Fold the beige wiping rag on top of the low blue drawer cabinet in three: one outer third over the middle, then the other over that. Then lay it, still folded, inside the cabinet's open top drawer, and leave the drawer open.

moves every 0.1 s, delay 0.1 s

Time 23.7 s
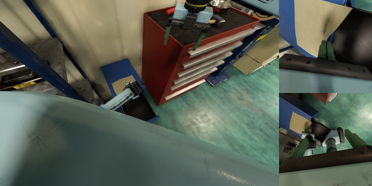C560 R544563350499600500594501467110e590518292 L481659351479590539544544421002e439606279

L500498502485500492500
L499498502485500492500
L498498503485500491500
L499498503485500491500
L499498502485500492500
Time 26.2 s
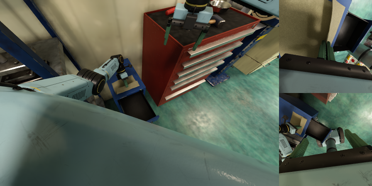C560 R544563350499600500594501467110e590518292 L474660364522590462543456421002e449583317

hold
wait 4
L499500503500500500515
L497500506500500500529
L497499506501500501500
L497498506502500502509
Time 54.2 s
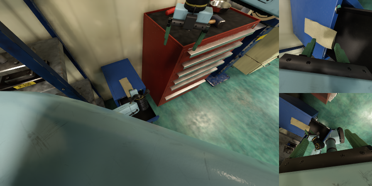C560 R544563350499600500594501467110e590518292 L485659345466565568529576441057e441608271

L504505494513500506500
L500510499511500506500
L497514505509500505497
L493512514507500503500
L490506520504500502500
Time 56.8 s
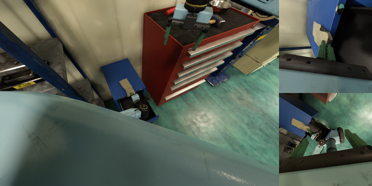C560 R544563350499600500594501467110e590518292 L484663347460543581519590462004e447608271

L515494471
L519495463498500499500
L521497458495500498500
L522502456492500496500
L521507459490500495500
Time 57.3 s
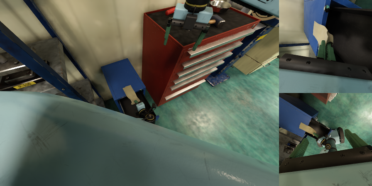C560 R544563350499600500594501467110e590518292 L495662326462550578522587455004e450609260

L516513469489500494500
L511517478487500494500
L507519486487500493500
L506520488487500493500
L505519491489500494500
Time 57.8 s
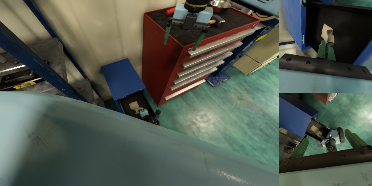C560 R544563350499600500594501467110e590518292 L500670315468568565530573439004e452609254

L504517494490500495500
L502516495491500496500
L501515497492500496500
L502516497492500496500
L501516497492500496500
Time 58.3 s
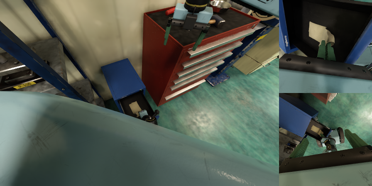C560 R544563350499600500594501467110e590518292 L502679312474581552536558427004e452609254

L502513497494500496500
L501510498495500497500
hold
L500501500
hold
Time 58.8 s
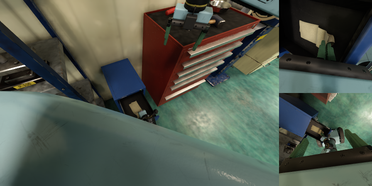C560 R544563350499600500594501467110e590518292 L502684311478587545538550422004e453609255

hold
L500499499500500500516
L501497498500500500518
L502492497e497500500
L503487495
L503483494
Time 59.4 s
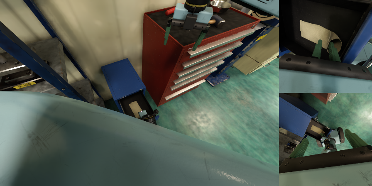C560 R544563350499600500594501467110e590518292 L503682310478587545538550422022e452609255

L502480494499500500506
L501475498500500500500
L499471503500500500522
L497464508
L495458511500500501529
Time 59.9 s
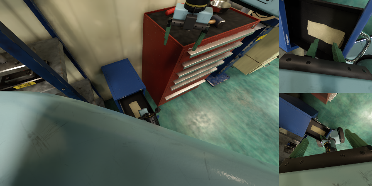C560 R544563350499600500594501467110e590518292 L503668309478587544538549422048e450609252

L494459511
L495465510501500500516
L496474508
L497483505
L499491503
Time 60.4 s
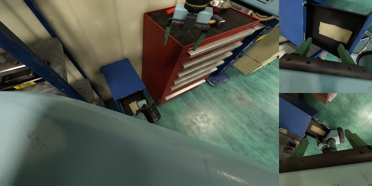C560 R544563350499600500594501467110e590518292 L501649314479587545538550422080e448609254

hold
hold
hold
hold
hold
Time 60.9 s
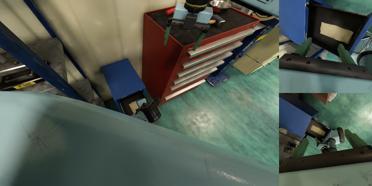C560 R544563350499600500594501467110e590518292 L501648314478587545538550422080e448609254

hold
hold
hold
hold
hold
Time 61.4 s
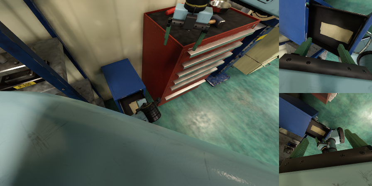C560 R544563350499600500594501467110e590518292 L501648314478587545538550422080e448609254

done
